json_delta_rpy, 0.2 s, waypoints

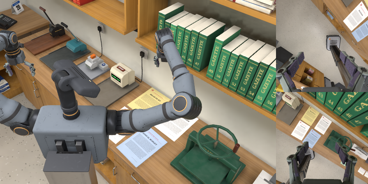R 381 -417 725, 34 -17 -93, -23 -97 10, 84. L 402 337 633, 0 0 -100, 0 -100 0, 106. Camera -635 -260 1526, 72 -1 -70, 0 -100 1

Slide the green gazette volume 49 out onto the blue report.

{"right": {"position": {"x": -8.4, "y": -28.5, "z": 33.6}, "rotation": {"roll": -3.2, "pitch": -7.3, "yaw": -4.4}, "grip": 0.76}, "left": {"position": {"x": 0.0, "y": -0.3, "z": 0.0}, "rotation": {"roll": 0.1, "pitch": -0.1, "yaw": 0.0}}}
